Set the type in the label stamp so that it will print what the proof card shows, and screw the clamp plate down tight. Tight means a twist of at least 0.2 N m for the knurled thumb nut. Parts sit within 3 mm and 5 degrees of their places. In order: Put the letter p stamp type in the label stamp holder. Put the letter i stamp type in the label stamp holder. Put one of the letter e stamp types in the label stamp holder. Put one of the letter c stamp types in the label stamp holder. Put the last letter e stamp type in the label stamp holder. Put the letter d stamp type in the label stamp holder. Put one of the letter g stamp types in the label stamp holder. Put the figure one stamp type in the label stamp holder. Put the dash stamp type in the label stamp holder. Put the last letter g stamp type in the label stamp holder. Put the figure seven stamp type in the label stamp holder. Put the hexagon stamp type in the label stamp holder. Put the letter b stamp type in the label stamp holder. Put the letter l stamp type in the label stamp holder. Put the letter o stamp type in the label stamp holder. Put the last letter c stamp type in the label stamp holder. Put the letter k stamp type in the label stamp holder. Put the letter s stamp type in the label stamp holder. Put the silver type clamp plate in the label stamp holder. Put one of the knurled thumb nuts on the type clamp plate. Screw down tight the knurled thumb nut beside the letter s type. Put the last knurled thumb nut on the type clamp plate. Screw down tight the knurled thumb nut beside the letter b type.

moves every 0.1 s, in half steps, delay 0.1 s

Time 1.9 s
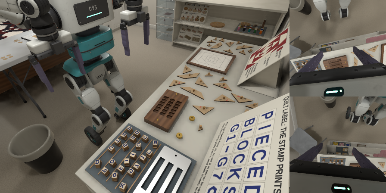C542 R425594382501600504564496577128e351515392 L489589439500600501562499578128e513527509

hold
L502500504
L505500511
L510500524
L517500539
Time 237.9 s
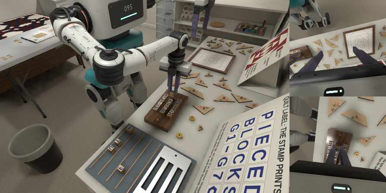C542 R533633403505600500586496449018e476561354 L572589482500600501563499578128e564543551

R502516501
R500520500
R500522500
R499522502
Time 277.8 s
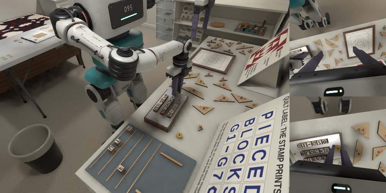C542 R539642415502600504583496555024e484564363 L572589482500600501563499578128e564543551

R500498500500600500500
R500498500500600500490
R500498500500598500500
R500498500500598500500
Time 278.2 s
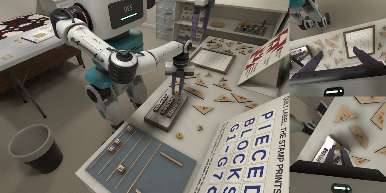C542 R540643414504600501598496481023e484567363 L572589482500600501563499578128e564543551

R500498500500600500500
R500498500500600500500
R500498500500600500500
R500498500500600500500
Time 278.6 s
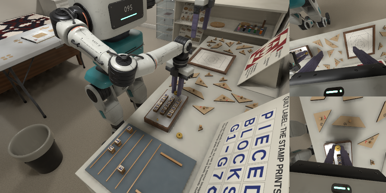C542 R539643413503600498549496413023e483571363 L572589482500600501563499578128e564543551

R500498500500598500500
R499498502500598500500
R499498502500600500500
R500498500500600500500
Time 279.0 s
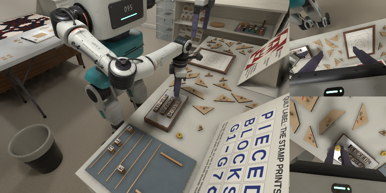C542 R538643412501600496485496401023e482574364 L572589482500600501563499578128e564543551

R500500500500598500500e497524508
R500500500500598500500
R500500500500600500500
R500500500500600500500
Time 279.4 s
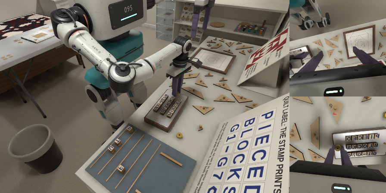C542 R537643413498600496421496439023e481578365 L572589482500600501563499578128e564544551

R500500500500600500500
R500500500500600500500
R500500500500596500500
R500498500500578500500
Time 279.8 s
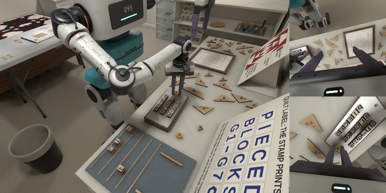C542 R537643414496600499401496512023e480583367 L572589482500600501563499578128e564544551

R500498500500554500500
R500498500500528500500
R500498500500510500500
hold
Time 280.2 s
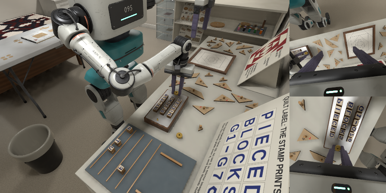C542 R537643414496600500411496545023e479586369 L572589482500600501563499578128e565544551

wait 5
R500496500500500500515
R500496500500500500509
hold
hold
hold
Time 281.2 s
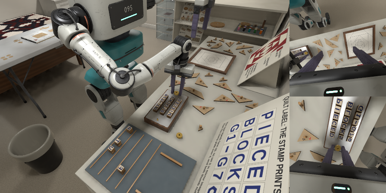C542 R537642414496600500411496545038e479586369 L572589482500600501563499578128e565544551

hold
R498502499500490500500
R498502499500476500500
R498502499499452502500
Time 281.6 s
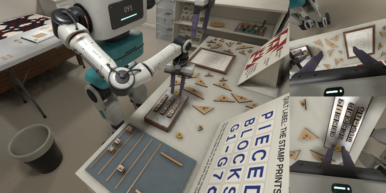C542 R537642414496600500408496540032e479586368 L572589482500600501563499578128e564544551

R498502499499422502500
R501500498500406500500
R500500500502400501500
R500498500502398501500
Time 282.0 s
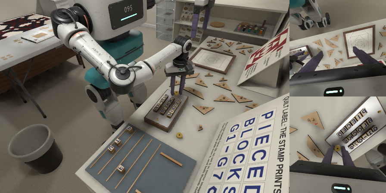C542 R537642413496600497402496481032e480582367 L572589482500600501563499578128e564544551

R500500500500400500500
R500502500501400498500
R500500500501398498500
R500498500500398500500
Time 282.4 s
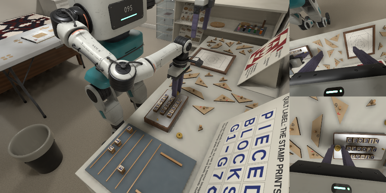C542 R538643412499600496444496417032e481577365 L572589482500600501563499578128e564544551

R500498500500400500500
R502500501500400500500
R500500500500398500500e502490497
R500500500500398500500
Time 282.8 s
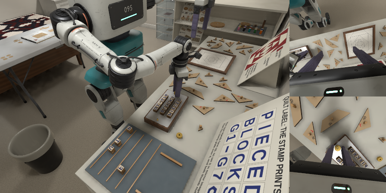C542 R539642412503600496519496402032e482572364 L572589482500600501563499578128e564544551

R500500500500400500500
R500500500502400501500
R500500500500398500500
R500500500500398500500
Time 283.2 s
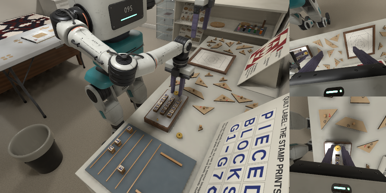C542 R540643413504600499583496444032e483569363 L572589482500600501563499578128e565544551

R499500502500398500500
R500498500500400500500
R500500500500400500500
R500502500500398500500
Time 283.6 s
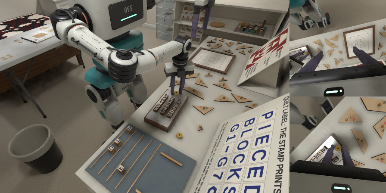C542 R540642414504600503596495528032e484565362 L572589482500600501563499578128e565544551

R500500500500398500500
R500500500500400500500
R500500500499400502500
R500500500499398502500
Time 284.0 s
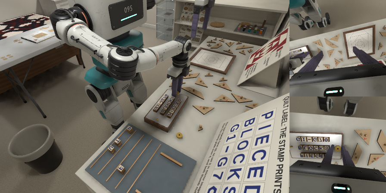C542 R539643415501600504548496587032e484563362 L572589482500600501563499578128e565544551

R500500500500398500500
R500500500500400500500
R500498500500400500500
R500498500500414500500
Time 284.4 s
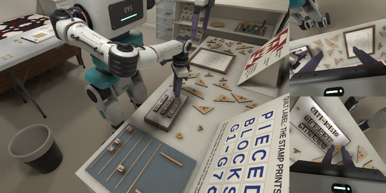C542 R538643415497600504482496598032e485561362 L572589482500600501563499578128e565544551

R500500500500440500500
R500502500500466500500
hold
hold
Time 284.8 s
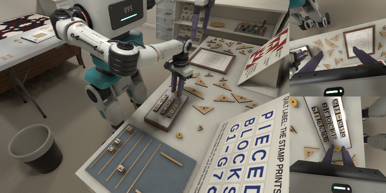C542 R537643415496600502445496584032e485560362 L572589482500600501563499578128e565544551

R500500500500500500483
hold
hold
hold
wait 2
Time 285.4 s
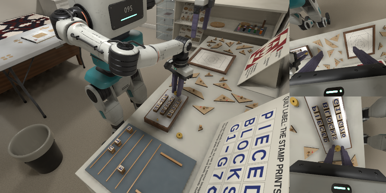C542 R537643415496600502445496583025e485560362 L572589482500600501563499578128e565544551

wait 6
R500502500500522500500
R500502500500546500500
R500502500500570500500
R500502500500590500500
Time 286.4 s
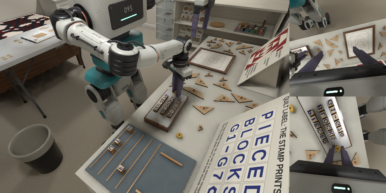C542 R538643415497600503467496594025e485561363 L572589482500600501563499578128e565544551

R500502500500598500500
R500502500500600500500
R500502500500600500500
R500502500500600500500
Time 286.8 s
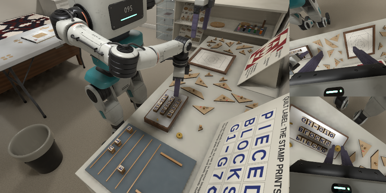C542 R539643415500600504531496595025e485562363 L572589482500600501563499578128e565544551

R500502500500600500500e496518502
R500502500500598500500
R500502500500598500500
R500502500500600500500
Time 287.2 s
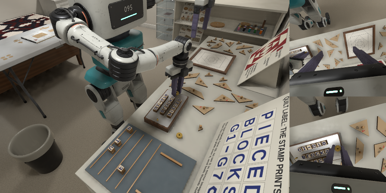C542 R540643415503600503588496547025e484565363 L572589482500600501563499578128e564543551

R500500500500600500500
R500500500500600500500
R500500500500600500500
R500500500500598500500
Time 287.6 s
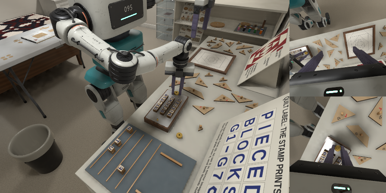C542 R540643414504600500596496472025e484568363 L572589482500600501563499578128e564543551

R500500500500598500500
R500500500500600500500
R498500499500600500500
R498500499500600500500
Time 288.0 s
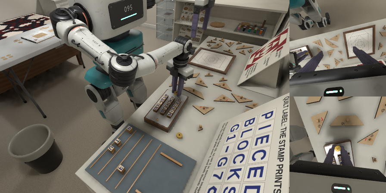C542 R539643413503600497550496413025e483571364 L572589482500600501563499578128e564543551

R497500500500600500500
R499500502500598500500
R502500501500598500500
R500500500500600500500
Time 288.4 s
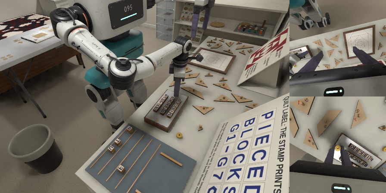C542 R538643412501600496475496403024e482574364 L572589482500600501563499578128e564543551

R500500500500600500500e495526507
R500500500500598500500
R500500500500598500500
R500500500500600500500
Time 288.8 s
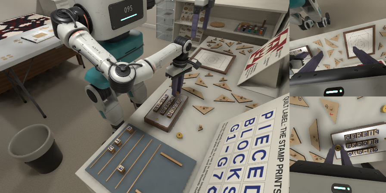C542 R537643413497600497411496455023e481581366 L572589482500600501563499578128e565544551

R500500497500600500500
R500500497500596500500
R500498497500578500500
R498498499500556500500
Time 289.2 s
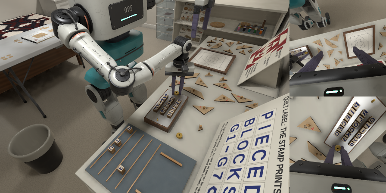C542 R537643414496600499402496520023e480584368 L572589482500600501563499578128e565544551

R498498499499530502500
hold
hold
R498498499500500500515
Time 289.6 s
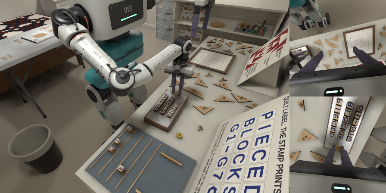C542 R537643415496600500411496545023e480586369 L572589482500600501563499578128e565544551

R498498499500500500509
hold
hold
hold
hold
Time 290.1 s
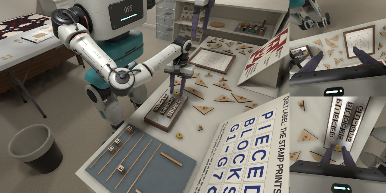C542 R537643414496600500411496546038e479586368 L572589482500600501563499578128e565544551

R500502500500496500500
R500502500500484500500
R500502500500466500500
R500502500500436500500
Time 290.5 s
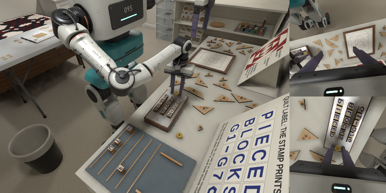C542 R537643414496600500409496540032e479585368 L572589482500600501563499578128e565544551

R501500498500412500500
R500500500500402500500
R500500500500400500500
R500500500500398500500
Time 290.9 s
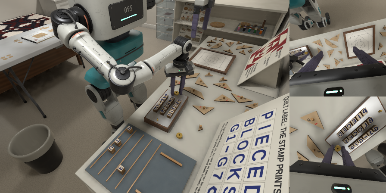C542 R537643413496600497402496481032e480581366 L572589482500600501563499578128e565544551

R502498501500398500500
R500500500500400500500
R500500500500400500500
R500500500500398500500
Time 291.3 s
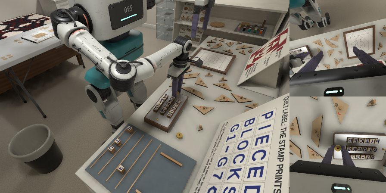C542 R538643412499600495452495412032e482575364 L572589482500600501563499578128e565544551

R502500501502398501500
R500500500502400501500
R500500500501400498500
R500500500500398500500
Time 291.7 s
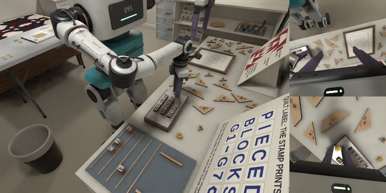C542 R539643412502600496519496402032e483572364 L572589482500600501563499578128e565544551

R499500502500398500500
R500498500500398500500
R500498500500400500500
R500500500500400500500
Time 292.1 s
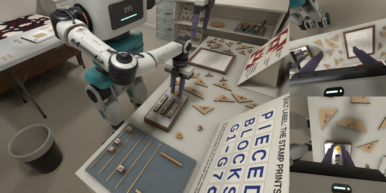C542 R540643413505600499583496444032e483568363 L572589482500600501563499578128e565544551

R500500500500398500500
R500500500502398501500
R500500500500400500500
R500500500500400500500
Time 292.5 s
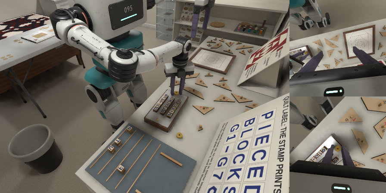C542 R540643414504600503598496519032e484565362 L572589482500600501563499578128e565544551

R500500500499398502500
R500500500500398500500
R500500500500400500500
R500500500500400500500
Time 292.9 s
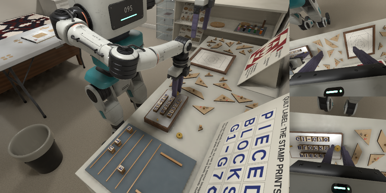C542 R539643415501600505556496583032e485563362 L572589482500600501563499578128e565544551

R500500500500398500500
R501500498500398500500
R501500498500404500500
R500500500500428500500
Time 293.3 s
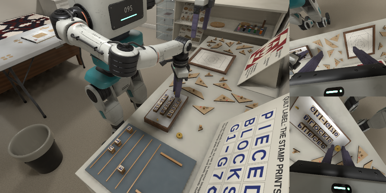C542 R538643415497600504482496598032e485561362 L572589482500600501563499578128e565544551

R500500500500454500500
R500500500500478500500
R500500500500494500500
hold
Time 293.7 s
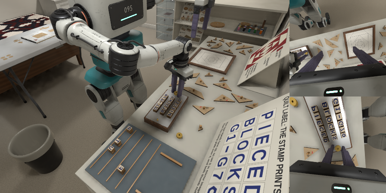C542 R537643415496600503446496584032e485560363 L572589482500600501563499578128e565544551

R500500500500500500483
hold
hold
hold
hold
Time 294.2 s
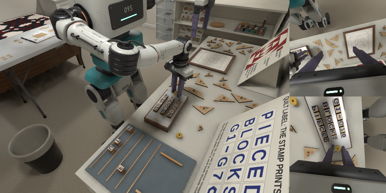C542 R537643415496600503445496583025e485560363 L572589482500600501563499578128e565544551

hold
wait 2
R498500499500522500500
R498500499500546500500
R499500502500570500500
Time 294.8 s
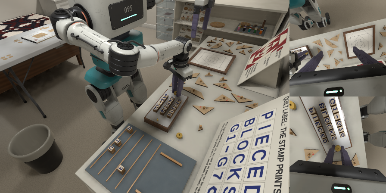C542 R538643415497600503460496592025e485560362 L572589482500600501563499578128e565544551

R499500502500590500500
R499500502500598500500e499516502
R500500500500598500500
R500500500500598500500
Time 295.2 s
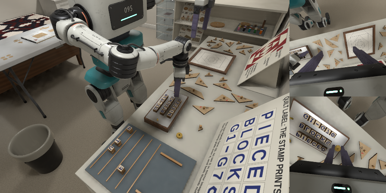C542 R538643415500600504522496597025e485562362 L572589482500600501563499578128e565544551

R500500500500600500500
R500500500502600501500
R500500500502600501500
R499500502500600500500
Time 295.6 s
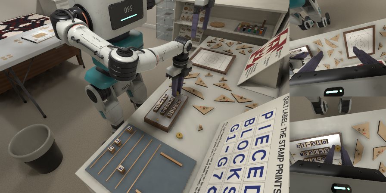C542 R539643415502600504584496555025e484564363 L572589482500600501563499578128e565544551

R500500500500600500500
R500500500500598500500
R500500500500598500500
R500500500500600500500
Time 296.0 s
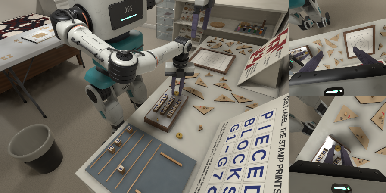C542 R540643414504600501598496482025e484567363 L572589482500600501563499578128e565544551

R500500500500600500500
R500500500500598500500
R500498500500600500500
R500498500500600500500e495520504
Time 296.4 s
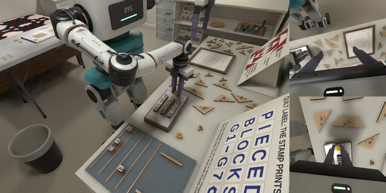C542 R539643413504600498558496419025e483569363 L572589482500600501563499578128e565544551

R500498500500598500500
R500498500500600500500
R500498500500600500500
R500498500500598500500
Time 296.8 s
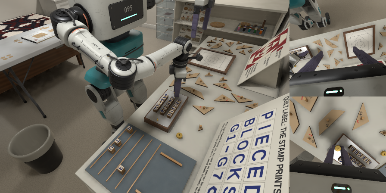C542 R538643412501600496485496401025e482574364 L572589482500600501563499578128e565544551

R500498500500598500500
R500498500500600500500
R500498500500600500500
R500498500500600500500
